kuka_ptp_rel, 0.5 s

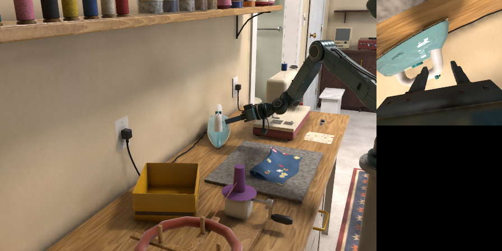R joints 40 61 90 -50 -21 -33, 618 -248 115, 92 17 -35, -9 97 21, 56. Camera 65 1157 608, 45 -83 -32, -88 -47 -3

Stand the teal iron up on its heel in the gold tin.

PTP_REL {A1 -0.06, A2 0.83, A3 -1.34, A4 -0.38, A5 -0.09, A6 0.20}
GRIP(52.5)
